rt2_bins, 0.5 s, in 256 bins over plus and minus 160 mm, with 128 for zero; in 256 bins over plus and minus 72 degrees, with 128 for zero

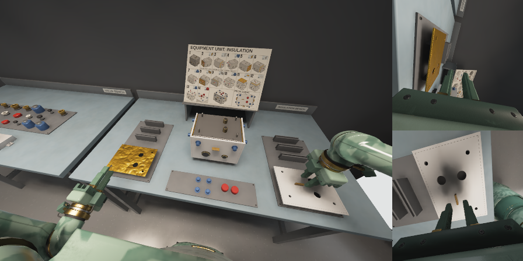R 413 -363 88, 0 -1 -100, -100 -1 0, 26. L 303 393 103, 100 1 -1, 1 4 100, 22. Base. Camera 127 15 574, 69 12 -71, 18 -98 0

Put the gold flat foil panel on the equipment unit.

0 128 128 128 128 128 128 195 121 144 129 131 126 128 204 128 128 128
